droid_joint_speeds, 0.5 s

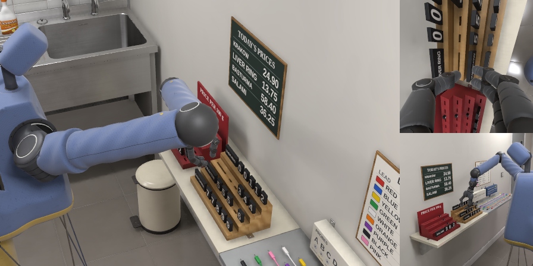R joints 125 43 -120 132 -69 -9 -1, 684 -212 158, 42 -2 -91, -91 7 -42, 22, tips 0 -23 177, 15 21 178, -15 22 178. Torso joints 645. Base. Camera -111 -1680 1449, 38 72 -58, 89 -46 1

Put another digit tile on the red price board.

[-0.04, 0.29, -0.07, -0.04, 0.00, -0.09, -0.33, 0.85, 0.000, 0.000, 0.000, 0.000, 0.000, 0.000, 0.000, 0.000, 0.000, -0.001, 0.000, 0.000, 0.000]
